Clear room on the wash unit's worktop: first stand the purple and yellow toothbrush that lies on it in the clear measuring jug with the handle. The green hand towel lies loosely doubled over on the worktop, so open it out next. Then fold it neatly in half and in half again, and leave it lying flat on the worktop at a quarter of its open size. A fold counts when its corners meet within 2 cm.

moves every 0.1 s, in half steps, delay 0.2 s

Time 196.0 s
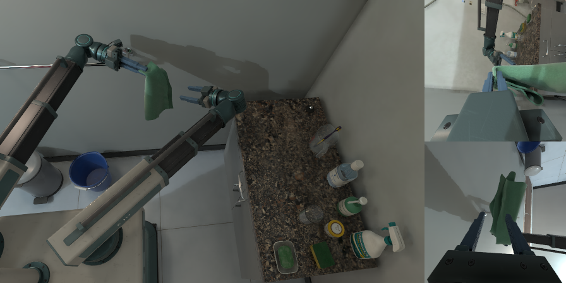C564 R486725414425547546447499415048e515695366 L451700418592508463483597480009e386695417

hold
hold
hold
hold
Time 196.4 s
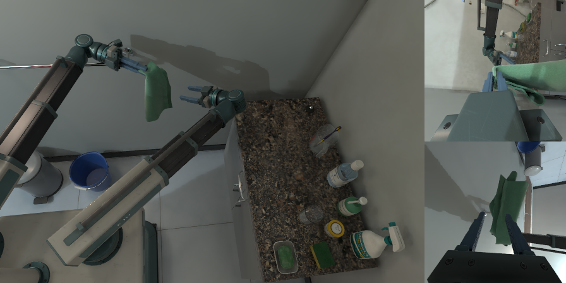C564 R486725414425547546447499415048e515695366 L451700418593508463484597480009e386695417

hold
hold
hold
hold
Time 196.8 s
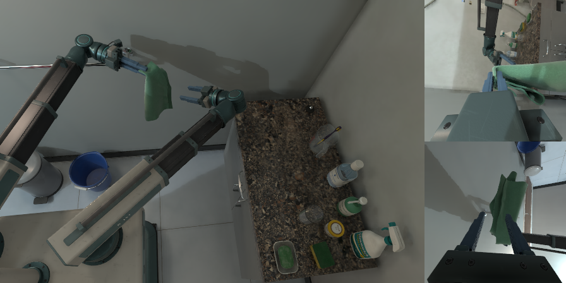C564 R486725414425547546447499415048e515695366 L451700418593508463484597480009e386695417

hold
hold
hold
hold
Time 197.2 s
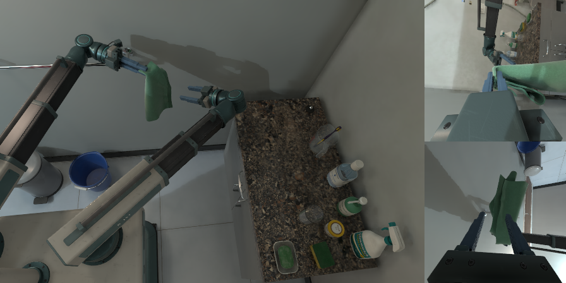C564 R486725414425547546447499415048e515695366 L451700418593508463484597480009e386695417

hold
hold
hold
hold
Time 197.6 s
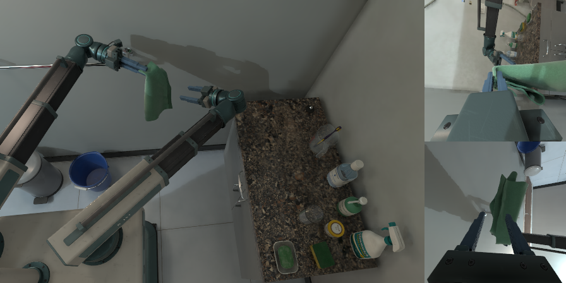C564 R486725414425547546447499415048e515695366 L451700418593508463484597480009e386695417

hold
hold
hold
hold
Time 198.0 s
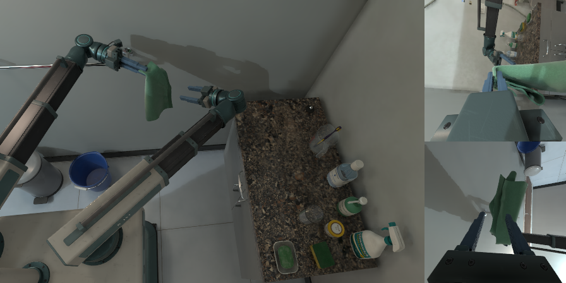C564 R486725414425547546447499415048e515695366 L451700418593508463484597480009e386695417

hold
hold
hold
hold
hold
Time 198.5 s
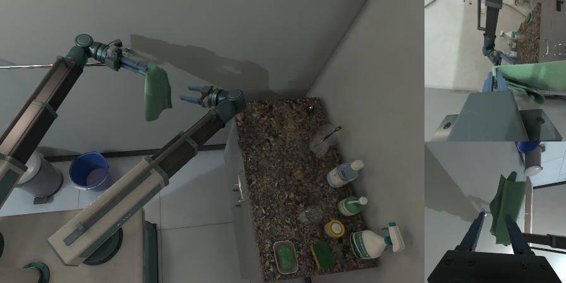C564 R486725414425547546447499415048e515695366 L451700418593508463484597480009e386695417

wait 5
R498490502487508511503 L496492496500502498500
R497486508474514522500 L498490496500502496500
R499482510468516528500 L498490498500502496500
R499480510464518529497 L498490498500502496500
R497478512461520533500 L498488496500504496500
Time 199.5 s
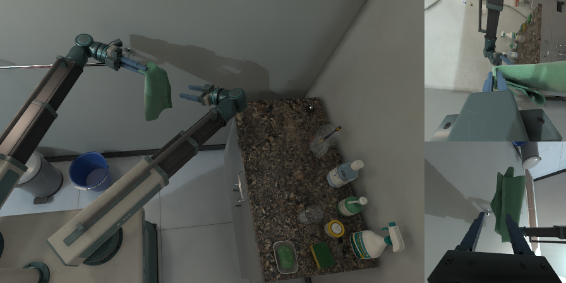C564 R486723415423544546442483420051e516695368 L451700418592507462485597480009e386695417

R495476512457522535493 L498486496500504496500
R497474512453520539500 L498486496498504494500
R499472514449520540500 L496486496
R499474514447520540500 L498486496498504494500
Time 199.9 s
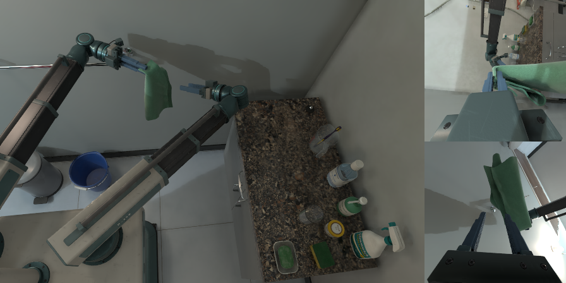C564 R486719418419538545441445441044e518695371 L451698418591504460486597480009e386695419

R497472514443520542497 L498484496498504494500
R497470514441518544507 L498484496498504494500
R497468512438516546500 L498484496498504494500
R495468512439516544500 L498484498498504494500
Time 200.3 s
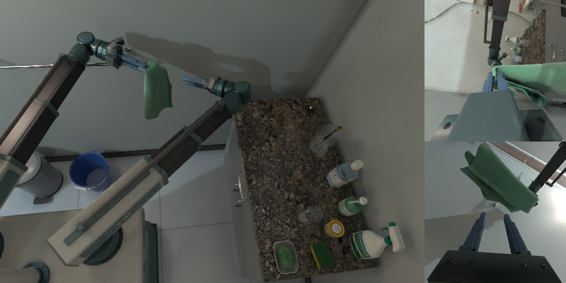C564 R486714422415530543459411481041e521695376 L451696418590501457489597479009e387695420

R495466514436514545500 L498484498498504494500
R497466512434512545500 L496484496498506494500
R497468512430510545496 L496482496498506494500
R495468510433508543500 L498482498496504494500
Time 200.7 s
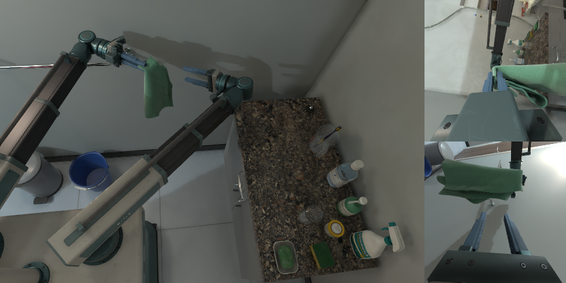C564 R486708425411520541492405530041e524695380 L451694418589497454491597477009e388695422

R495464510433506543495 L498482496496504494500
R497464508433504543505 L498482494498504494500
R498466506431502541500 L498482494498504494500
R494466504433500539500 L496482496496504494500
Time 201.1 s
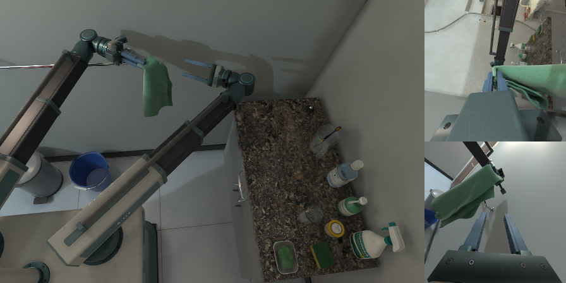C564 R485702428408510538522435572036e526695385 L451691418587493451494597476009e389695424

R490466503433498539500 L496482496496504494500
R486466503435498537500 L496482496498506494500
R482468503437496535497 L498482496498506494500
R480468503439494534500 L498484496496504494500
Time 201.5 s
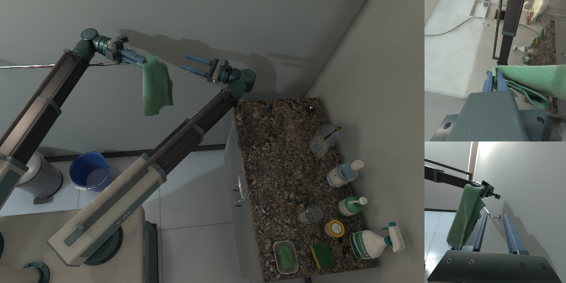C564 R484696430406500534534488593036e526695389 L451689417585489448496596474009e390695425

R478468502441492534500 L498484496496504494500
R476470500443492532500 L498484496496504494500
R476472498446490530500 L498484496496504494500
R474472498448490528500 L496484498496504494500
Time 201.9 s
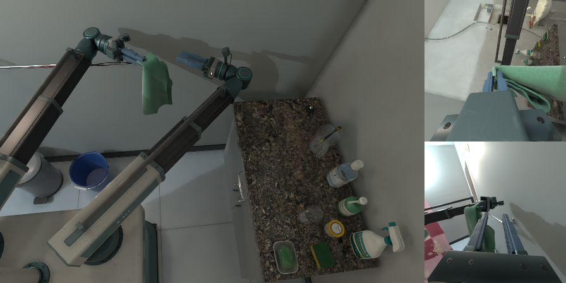C564 R480690431406491532526539588033e523695391 L451686417583486445498596472009e392695426

R474474500450490524503 L496484498
R474476498454488523500 L496486496496502494500
R474476496458488521500 L498486496
R476478496462490519495 L498486498498504496500
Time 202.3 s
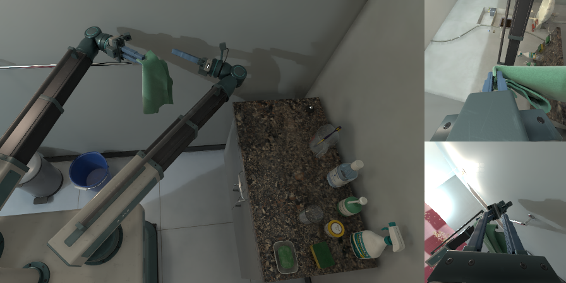C564 R475685432406484529508574567033e519695393 L451684417581482444500595470009e393695428

R478478498465490517500 L498486498498504496500
R480480497469490516500 L498488498498502496500
R482484497473492512505 L496488496498502498500
R488488495483496507500 L496490496498502498500
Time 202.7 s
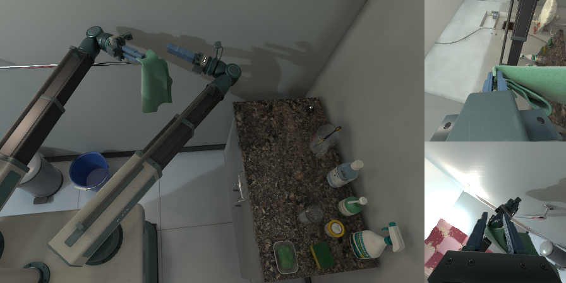C564 R470681432406477527491590543036e514695394 L451683417579479442502595469009e394695429

hold
hold
R498494498
hold
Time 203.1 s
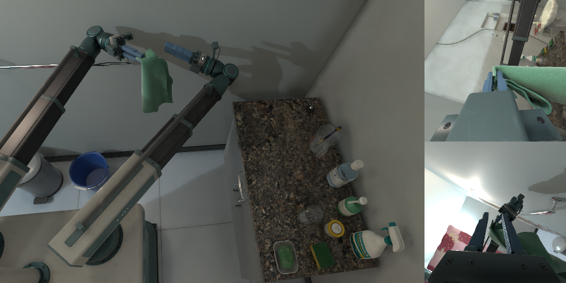C564 R469680431407475527485593534031e512695394 L451682417578479441502595468009e394695429

hold
hold
hold
hold
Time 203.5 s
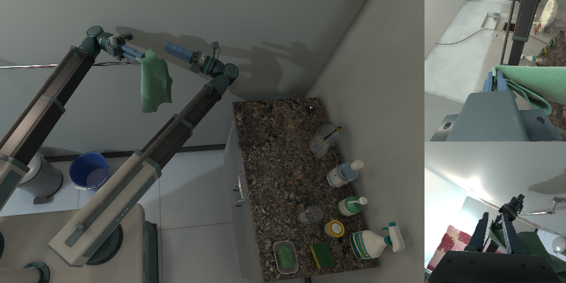C564 R469680431407475527485593534031e512695394 L451682417578479441502595468009e394695429

hold
hold
hold
hold
hold
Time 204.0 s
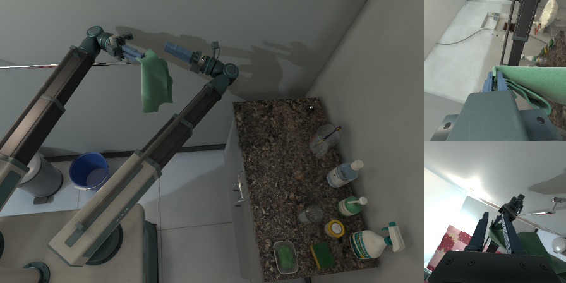C564 R469680431407475527485593534031e512695394 L451682417578479441502595468009e394695429

hold
hold
hold
hold
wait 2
